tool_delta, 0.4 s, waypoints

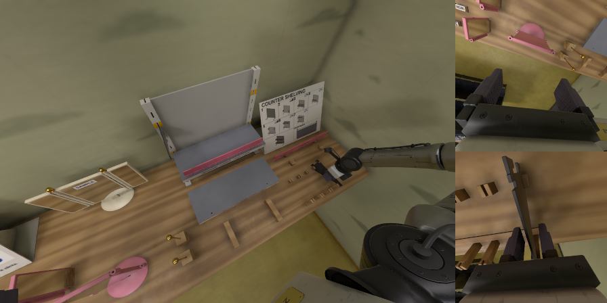R 509 708 298, 0 100 0, 89 0 45, 29. L -389 327 -108, 0 100 0, 82 0 57, 94. Head -35 58. Camera 767, 0 85 53, 100 0 0

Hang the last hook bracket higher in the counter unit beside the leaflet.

R500500503500500499471 L500500500 E501500
